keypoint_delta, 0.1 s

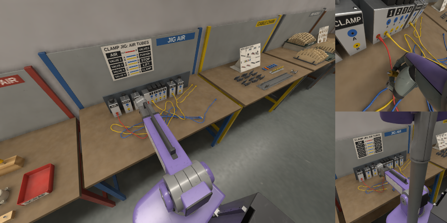R -188 772 686, -34 94 -7, 64 28 72, 0, tips 18 41 101, 21 50 100, 7 33 70, -8 29 64, -17 31 56. Base. Camera 838, 0 73 68, 100 0 0

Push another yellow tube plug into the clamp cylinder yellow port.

R474522521491499520497499513t502513493i503488492m500499501r500500499l501499502 B500500500
